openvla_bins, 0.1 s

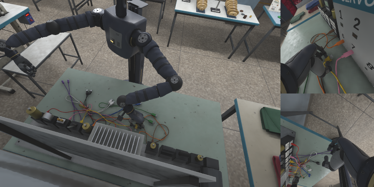R -718 -129 905, 82 56 8, -36 40 84, 10, tips 18 29 107, 18 65 108, 6 43 74, -10 41 66, -22 40 59. L -26 225 880, -12 75 65, -97 -23 9, 4, tips 18 -33 106, 19 -59 109, 7 -45 63, -11 -43 56, -22 -42 51. Base. Camera 862, 5 -57 -82

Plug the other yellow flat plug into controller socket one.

128 128 128 128 128 128 28 128 128 128 128 128 128 128 128 128 128 128 128 128 128 128 131 127 129 128 128 128 0 128 128 128 128 128 128 128 128 128 128 128 128 128 128 128 128 128 128
